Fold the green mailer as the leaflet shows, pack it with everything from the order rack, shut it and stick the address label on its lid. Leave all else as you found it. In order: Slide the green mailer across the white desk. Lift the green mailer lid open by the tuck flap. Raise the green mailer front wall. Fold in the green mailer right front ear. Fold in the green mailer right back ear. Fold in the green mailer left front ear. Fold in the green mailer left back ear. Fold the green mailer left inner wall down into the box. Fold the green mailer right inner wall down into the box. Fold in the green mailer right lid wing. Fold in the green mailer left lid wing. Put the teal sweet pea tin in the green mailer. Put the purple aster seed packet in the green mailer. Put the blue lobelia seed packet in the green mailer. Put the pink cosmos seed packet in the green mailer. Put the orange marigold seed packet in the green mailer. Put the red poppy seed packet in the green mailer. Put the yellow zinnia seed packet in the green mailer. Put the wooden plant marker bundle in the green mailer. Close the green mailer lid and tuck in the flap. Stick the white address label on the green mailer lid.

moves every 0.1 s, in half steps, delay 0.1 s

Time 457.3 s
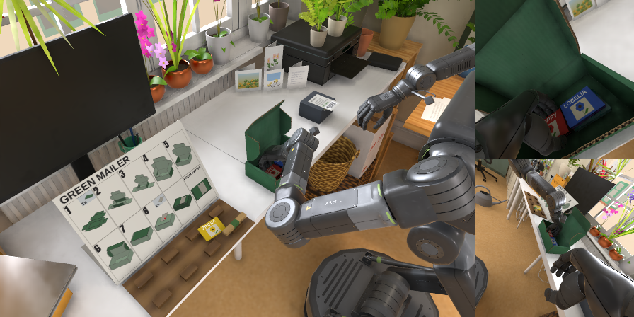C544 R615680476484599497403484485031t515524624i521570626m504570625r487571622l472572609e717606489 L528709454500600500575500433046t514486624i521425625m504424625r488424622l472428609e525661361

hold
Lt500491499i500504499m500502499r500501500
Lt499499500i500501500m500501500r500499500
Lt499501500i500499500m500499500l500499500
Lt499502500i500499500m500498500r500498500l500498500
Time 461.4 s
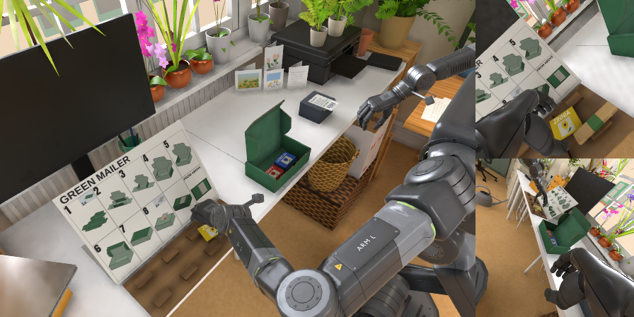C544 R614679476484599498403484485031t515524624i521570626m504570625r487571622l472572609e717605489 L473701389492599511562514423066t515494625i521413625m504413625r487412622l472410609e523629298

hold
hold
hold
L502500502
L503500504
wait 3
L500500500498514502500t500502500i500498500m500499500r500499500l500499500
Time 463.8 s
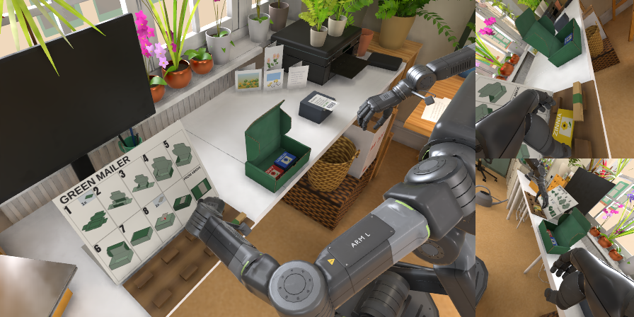C544 R614679476484599498403484485031t515524624i521570626m504570625r487571622l472572609e717605489 L474701390484598512475508404084t515503625i521404625m504404625r487403622l473404607e520633305

L500498500495542509500m500498500e488504524
L500498500495540507500t500502500i500498500m500497500r500498500l500498499
L502500502495540507500m500498500
L502500502495540507500t500502500i500498500m500498500r500497500l499496498
L500500500495540509500
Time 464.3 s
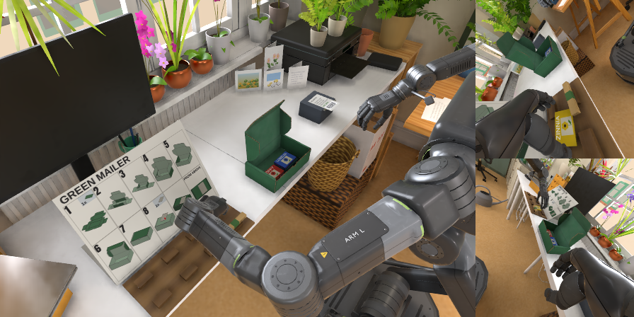C544 R614679476484599498403484485031t515524624i521570626m504570625r487571622l472572609e717605489 L475701390483597514447503415089t515505625i521401625m504401625r487401622l473403606e518635310

L500502500495538507500m500499500
L498506500495530507500t500501500m500499500
L498512502497522505500
L498520502498512502500
L498524502
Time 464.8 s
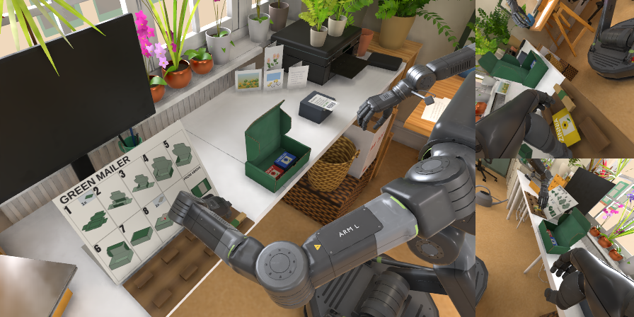C544 R614679476484599498403484485031t515524624i521570626m504570625r487571622l472572609e717605489 L475702390481597516425497433093t515507624i521400625m504400625r487399622l472402606e516637316

L498518502
hold
hold
hold
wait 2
L494506501
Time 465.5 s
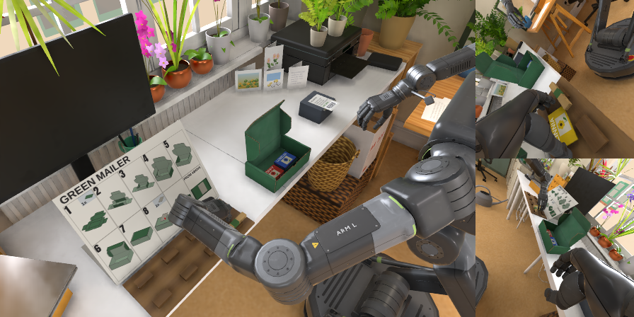C544 R614679476484599498403484485031t515524624i521570626m504570625r487571622l472572609e717605489 L474706391481597516424497435093t515507624i521400625m504399625r487399622l472402606e516638318

L490512504498500500500
L490514504
L495512505
Ll500498499
hold
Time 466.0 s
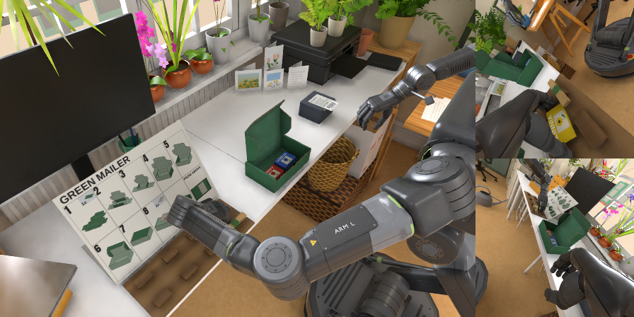C544 R614679476484599498403484485031t515524624i521570626m504570625r487571622l472572609e717605489 L473708391481597516424496435093t515507624i521400625m504399625r487399622l472402605e515640321

hold
L500500500t500496500i500505500m500505500r500504500l500504502
hold
Lt500496500i500505500m500505500r500504500l500504502
Lt500497500i500505500m500505500r500504500l500504502
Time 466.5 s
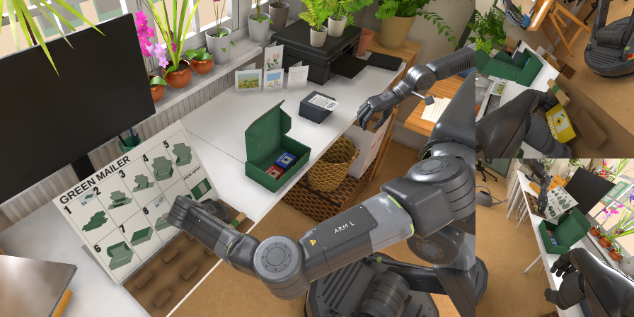C544 R614679476484599498403484485031t515524624i521570626m504570625r487571622l472572609e717605489 L473709391481597516424496435084t515503625i521404625m504404625r487402622l472405607e515640321

Lt500496500i500506500m500505500r500504500l500504502
Li500506500m500505500r500504500l500504502
Lt500497500i500506500m500505500r500504500l500504501
Lt500497500i500506500m500505500r500504500l500505501
Lt500501500i500506500m500500499r500505500l500505500
